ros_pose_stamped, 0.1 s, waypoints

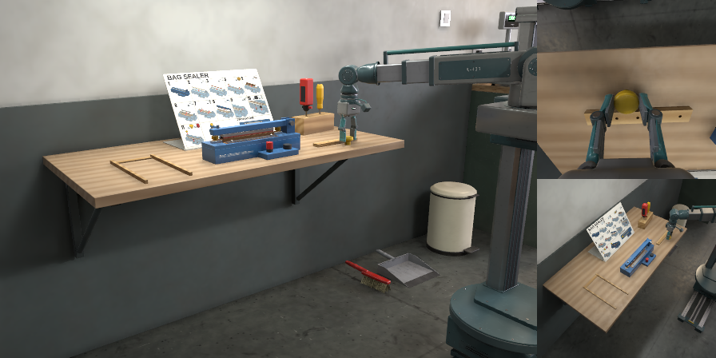R 359 -515 850, 0 0 -100, 100 -1 0, 39. Base. Camera 1687 866 1227, -55 -79 -27, -82 58 -1
pose: {position: {x: 0.3591, y: -0.5146, z: 0.8500}, orientation: {x: 0.709, y: 0.705, z: 0.001, w: 0.002}}
gripper: {position: 0.0388}
base: {forward: 0.0000, left: 0.0000, turn_left: 0.000}

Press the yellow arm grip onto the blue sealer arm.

pose: {position: {x: 0.3591, y: -0.5146, z: 0.8507}, orientation: {x: 0.706, y: 0.708, z: -0.001, w: 0.000}}
gripper: {position: 0.0277}
base: {forward: -0.0002, left: -0.0002, turn_left: 0.000}
